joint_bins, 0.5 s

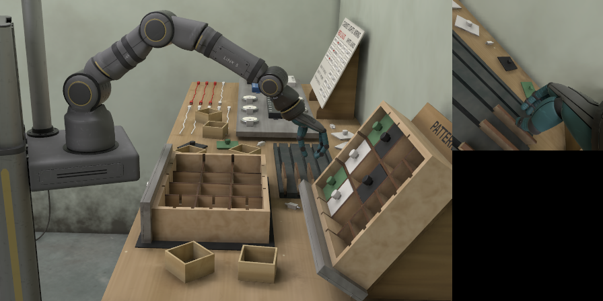R joints 28 44 -3 75 15 26 -20, 590 -271 90, -1 0 -100, 93 -36 -1, 16, tips 13 25 104, 17 53 106, 3 54 105. Torso joints 530. Base. Camera -85 -1601 593, 30 90 -32, 95 -31 1

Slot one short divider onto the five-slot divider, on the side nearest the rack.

131 139 132 130 130 115 123 50 128 128 128 128 128 128 128 128 128 128 128 128 128
